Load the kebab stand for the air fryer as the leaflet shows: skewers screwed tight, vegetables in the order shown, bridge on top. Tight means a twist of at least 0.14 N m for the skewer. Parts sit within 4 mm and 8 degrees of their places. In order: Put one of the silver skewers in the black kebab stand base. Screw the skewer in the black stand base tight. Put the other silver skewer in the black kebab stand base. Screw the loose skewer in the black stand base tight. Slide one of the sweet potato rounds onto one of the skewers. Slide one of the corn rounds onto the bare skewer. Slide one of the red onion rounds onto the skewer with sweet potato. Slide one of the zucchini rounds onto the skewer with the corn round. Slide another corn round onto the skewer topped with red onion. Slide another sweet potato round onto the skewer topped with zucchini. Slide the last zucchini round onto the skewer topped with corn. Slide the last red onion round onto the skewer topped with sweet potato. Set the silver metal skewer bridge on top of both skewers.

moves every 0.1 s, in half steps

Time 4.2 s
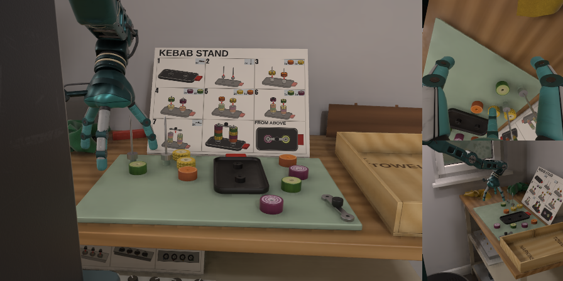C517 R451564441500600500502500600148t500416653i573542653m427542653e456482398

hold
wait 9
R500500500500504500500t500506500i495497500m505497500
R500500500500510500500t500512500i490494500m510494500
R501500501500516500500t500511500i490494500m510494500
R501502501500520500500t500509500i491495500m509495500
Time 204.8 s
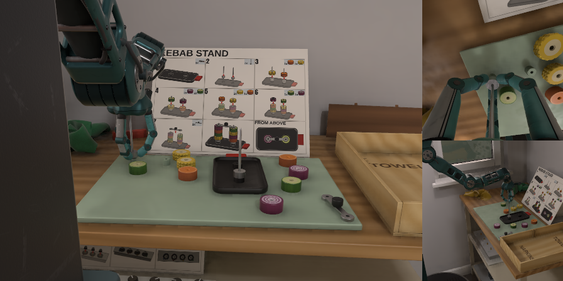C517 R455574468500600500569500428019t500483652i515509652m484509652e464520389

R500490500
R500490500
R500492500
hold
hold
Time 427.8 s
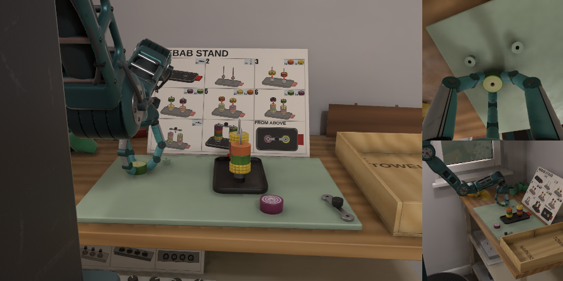C517 R460577454500600500565500424036t500474653i522513654m477513653e466528376

Rt500508496i488493494m511494495
Rt500512494i482490490m516491491
Rt500513494i483490491m517490491
Rm516491492
hold
hold
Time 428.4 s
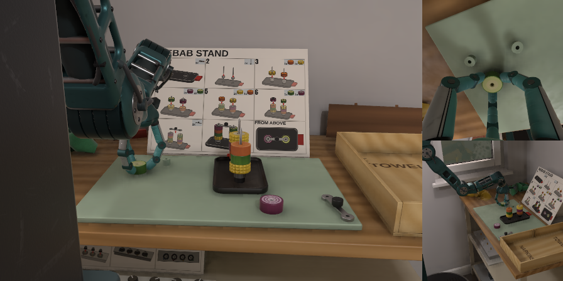C517 R460577454500600499565500424033t500475652i521512652m478513652e466528376

R501492499
R503482500
R501470501
R503462503
R514458503500502500500
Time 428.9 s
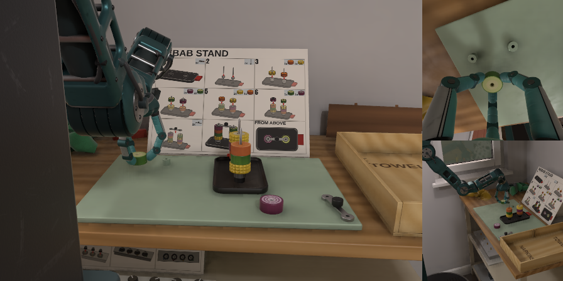C517 R461571455500600500565500424033t500475652i521512652m478513652e466527377

R528456503
R540460503500504500500
R545464503500506500500
R547468501500506500500
R548468500500506500500
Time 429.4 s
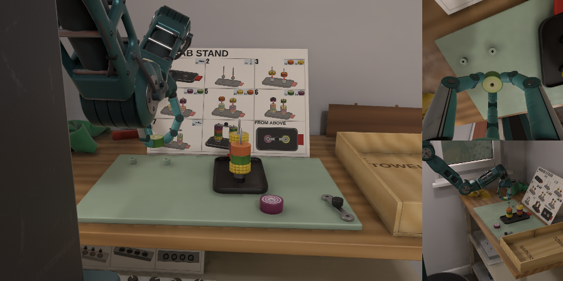C517 R471561455500600500562500421033t500475652i521512652m478513652e470525379

R548468500500506500500
R548468503499506499500
R548468503499506499500
R547470501
R547466501500504500500
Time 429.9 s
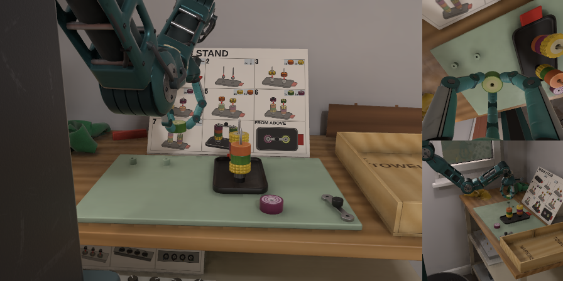C517 R484553455500600500558500419033t500475652i521512652m478513652e476521382

R548464503500506500500
R547464504500506500500
R549468504500506500500
R549470504500506500500
R554474503500506500500
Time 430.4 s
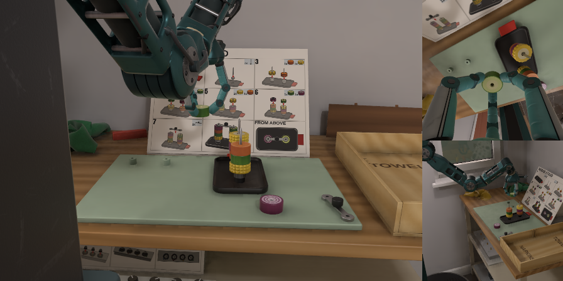C517 R496545456500600500554500416033t500475652i521512652m478513652e483516386

R555482504500506500500
R558490504500506500500
R558496504500506500500
R558498504501506499500
R549500504i485491493m515490492
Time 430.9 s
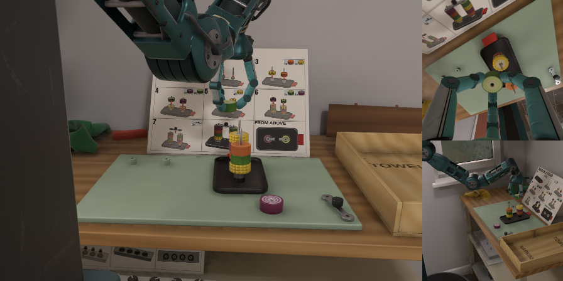C517 R511543457500600500549500413033t500475652i521512652m478513652e491510387

R541502501500504500500i485491493m515490492
R525508503i485491493m515490493
R516514501m515490493
Rm515490493
Ri485491493m515490493
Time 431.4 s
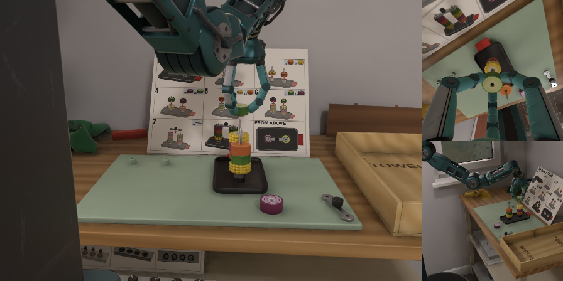C517 R516545458499600500548500412033t500475652i521512652m478513652e495508388

Ri485491493m515490493
Ri485491493m515490493
Ri485491493m515489493
R500504500i485491493m515489493
R500506500i485491493m515489492
R499508499i485491493m515489492
R499506499i485491493m515489492
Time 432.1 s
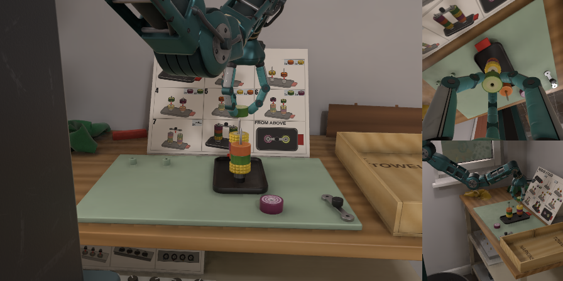C517 R516546458500600500548500412033t500475652i521512652m478513652e494509387

R500506500i485491493m515489493
R501506501i485491493m515489493
R501508499i485491493m515489493
R501508499i485491493m515489492
R500510500i485491493m515489492
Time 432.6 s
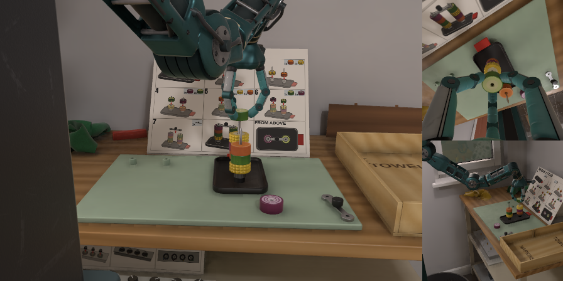C517 R516548458500600500548500412033t500475652i521512652m478513652e494509387

R500508500i485491493m515489492
R500508500i485491493m515489493
R501508499i485491493m515489493
R501510499i485491493m515489493
R500512500i485491493m515489492
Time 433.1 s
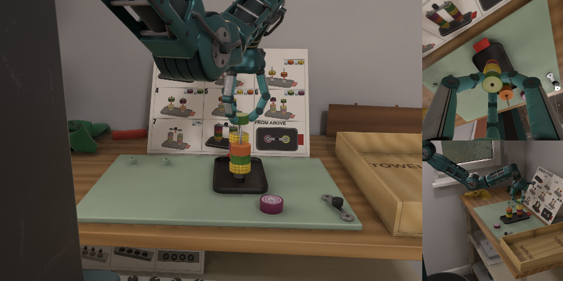C517 R517550458500600500548500412033t500475652i521512652m478513652e494510386

R500512500i485491493m515489492
R500512500i485491493m515489492
R500510500i485491493m515489492
R500510500i485491493m515489493
R500510500i485491493m515489493
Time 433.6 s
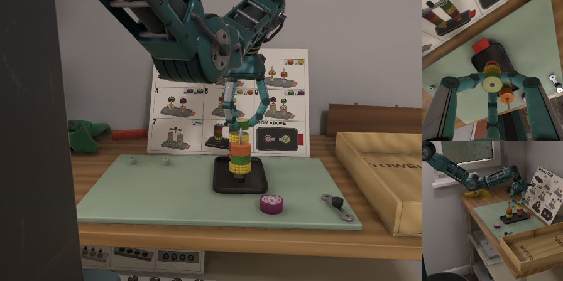C517 R517553458500600500548500412033t500475652i521512652m478513652e494511386

R500510500i485491493m515489493
R499510499i485491493m515489492
R499510499i485491493m515489492
R500508500i485491493m515489492
R500506500i485491493m515489492
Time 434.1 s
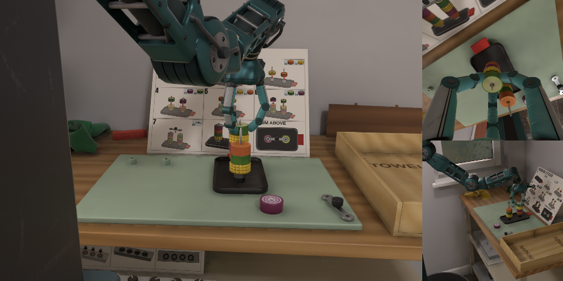C517 R516556457500600500548500412033t500475652i521512652m478513652e494511385

Ri485491493m515489492
R499502499i485491493m515489493
R500504500i485491493m515489493
R500506500i485491493m515489493
Ri485491493m515489492
Ri485491493m515489492
Ri485491493m515489493
Ri485491493m515489493
R500500500i485491493m515489493
Ri485491493m515489493
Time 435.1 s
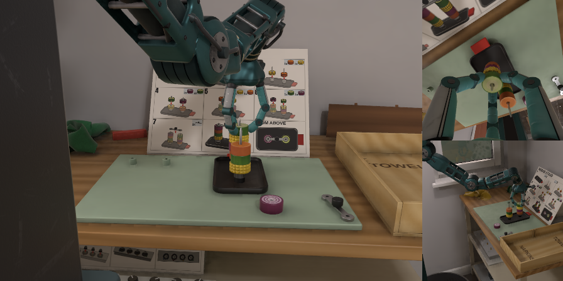C517 R516556457500600500548500412033t500475652i521512652m478513652e494511385

Ri485491493m515489492
Ri485491493m515488492
Ri485491493m515488492
Ri485491493m515488492
Rt500507497i492495496m508493496
Rt500501500i499499500m501499500
Rt500499500i501500500m499500500
Rt500499500i501501500m499501500
Rt500498500i501501500m499501500
Rt500498500i502501500m498501500
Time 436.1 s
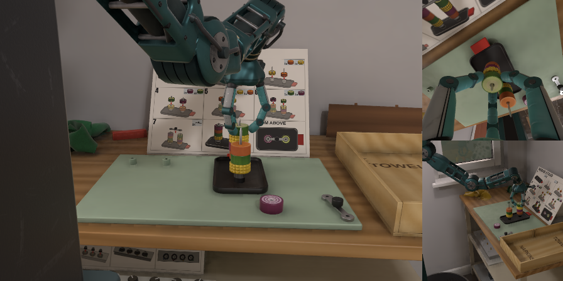C517 R516556457500600500548500412038t500472652i523513653m476514652e494511385

Rt500493500i507504500m495503500
Rt500495500
hold
Rt500499500
hold
hold
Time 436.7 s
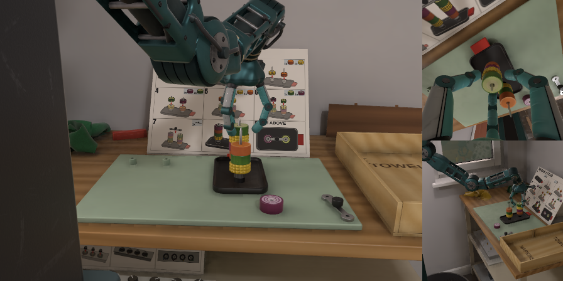C517 R516556457500600500548500412051t500466652i530517653m471517652e494511385

R500492500
R500482500
R500470500
R500462497
R501454487500502500500
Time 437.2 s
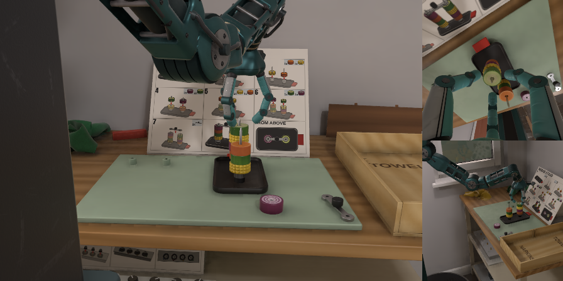C517 R516549457500600500548500412051t500466652i530517653m471517652e494510386

R504454476500504500500
R509472460500506500500
R513492448500508500500
R513502439499510501500
R514502441497510500500
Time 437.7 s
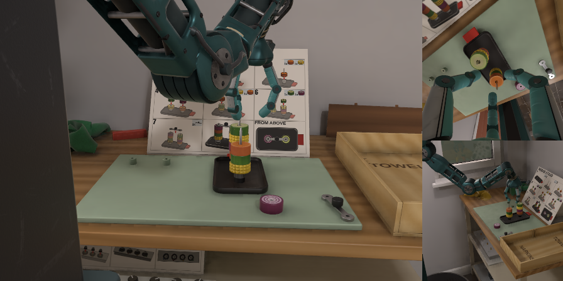C517 R519544445500600500542501409051t500466652i530517653m471517652e495516380

R514502441499510499500
R514502441500508500500
R514502441499508501500
R517502441499510501500
R514502441499510501500
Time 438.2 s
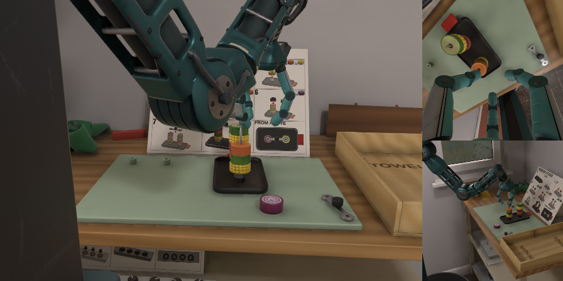C517 R523545430500600500534500406051t500466652i530517653m471517652e495523371

R514504441500510500500
R511512443499512499500
R510524445497516500500
R510538453499518501500
R509548463500520500500
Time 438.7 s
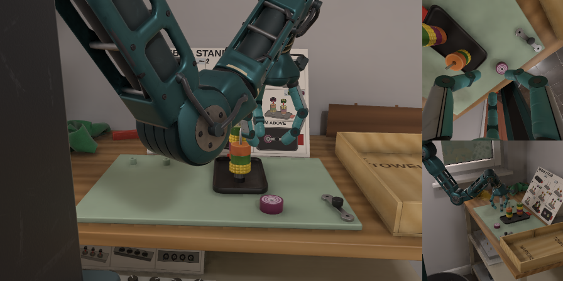C517 R526551416499600500522500402051t500466652i530517653m471517652e493530361

R507552467499522499500
R507552470499522499500
R506554472500518500500
R503556477500514500500
R503552486500510500500
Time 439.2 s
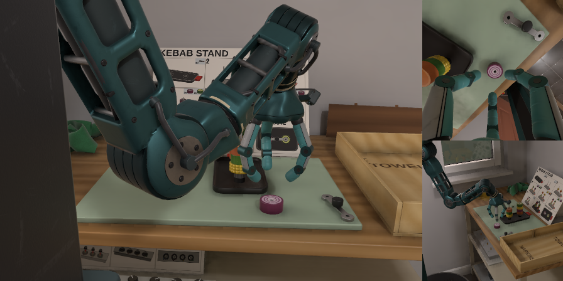C517 R527565409500600500505500400051t500466652i530517653m471517652e486536351

R501544493
R499534499
R499524499
R499514499
hold
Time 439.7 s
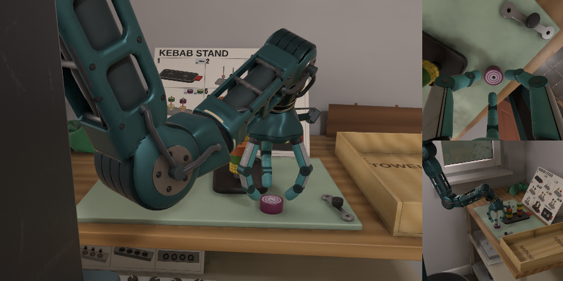C517 R527572409500600500504500400051t500466652i530517653m471517652e483538348

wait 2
R501500501
R503504500
R506508500
R504512499
R504510499
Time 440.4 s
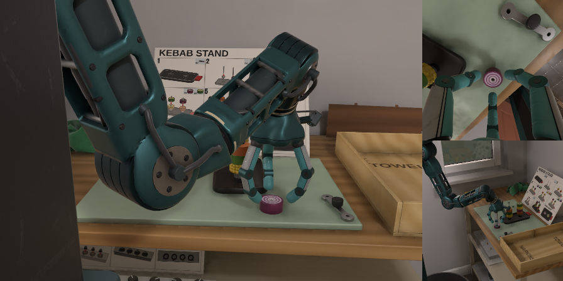C517 R528573409500600500504500400051t500466652i530517653m471517652e484538348

R503510500
R501510501
R500512500
R499512499
R499512499
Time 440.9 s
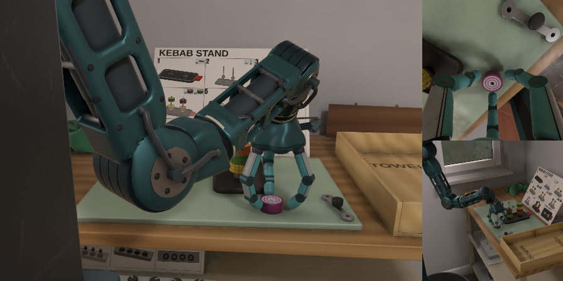C517 R528576409500600500504500400051t500466652i530517653m471517652e483538348

R499510499
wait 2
R500500500
hold
Rt500504500i495497500m504498500
hold
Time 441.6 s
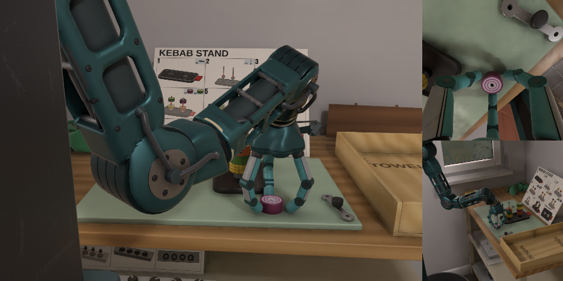C517 R528577408500600500504500400047t500468652i528516653m472516652e483538347

Rt500504500m504498500
Rt500504500i495497500m504498500
Rt500504500i495497500m504498500
Rt500504500m504498500
Rt500501500i499499500m501499500
Rt500505498i493496497m507496497
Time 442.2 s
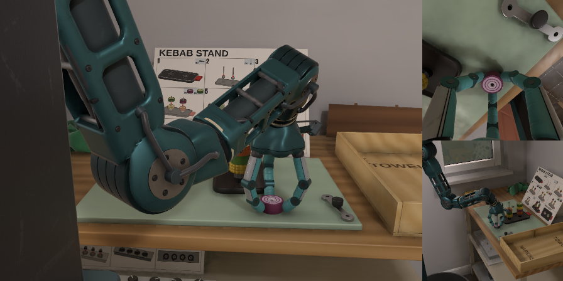C517 R528577408500600500504500400038t500472653i522513653m476514653e483538347

Rt500510496i487492494m514492494
Rt500514494i483490491m517490491
Rt500513495i484491492m517490492
hold
hold
R500492500
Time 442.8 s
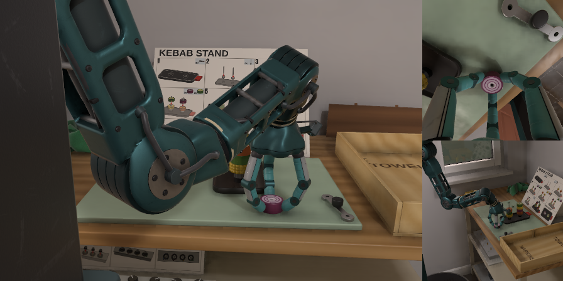C517 R528577408500600500504500400035t500473652i521512652m477513652e483538347

R499482501
R499470501
R500462503
R497454508500496500500
R494446514500492500500
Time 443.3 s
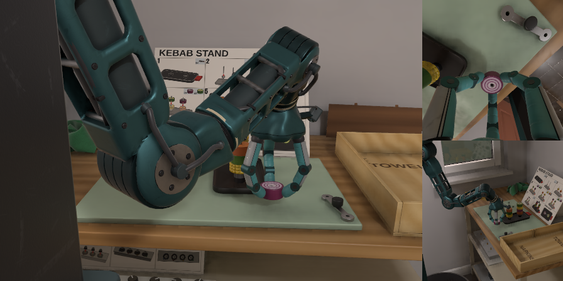C517 R528569409500600500505500400035t500473652i521512652m477513652e484537349

R492444520500488500500
R490444524500488500500
R489446525499486501500
R489446525499486501500
R490446524500486500500
